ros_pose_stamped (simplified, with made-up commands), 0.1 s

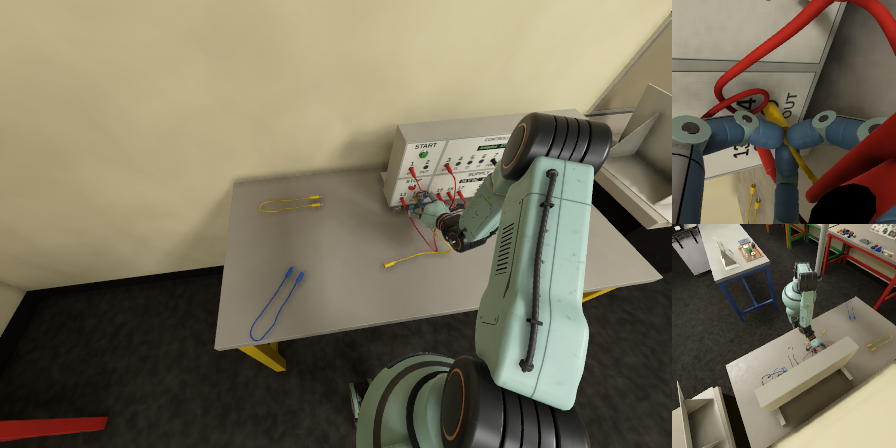R 581 -182 64, 89 12 -45, -46 30 -84, 4, tips 0 -9 130, 8 7 131, -7 7 131. Base. Head -9 54. Camera 37 199 762, 58 -9 -81, -15 -99 0
pose: {position: {x: 0.5813, y: -0.1820, z: 0.0637}, orientation: {x: -0.528, y: 0.666, z: -0.268, w: 0.453}}
gripper: {position: 0.0036}
thumb: {thumb_x: 0.0000, thumb_y: -0.0089, thumb_z: 0.1305}
index: {index_x: 0.0080, index_y: 0.0066, index_z: 0.1311}
middle: {middle_x: -0.0072, middle_y: 0.0070, middle_z: 0.1315}
base: {forward: 0.0000, left: 0.0000, turn_left: 0.000}
head: {pan: -0.151, tilt: 0.949}

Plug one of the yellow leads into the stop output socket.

pose: {position: {x: 0.5904, y: -0.1824, z: 0.0637}, orientation: {x: -0.529, y: 0.664, z: -0.270, w: 0.454}}
gripper: {position: 0.0000}
thumb: {thumb_x: 0.0000, thumb_y: -0.0019, thumb_z: 0.1265}
index: {index_x: -0.0041, index_y: -0.0024, index_z: 0.1231}
middle: {middle_x: 0.0058, middle_y: -0.0030, middle_z: 0.1225}
base: {forward: -0.0002, left: 0.0001, turn_left: 0.000}
head: {pan: -0.148, tilt: 0.948}
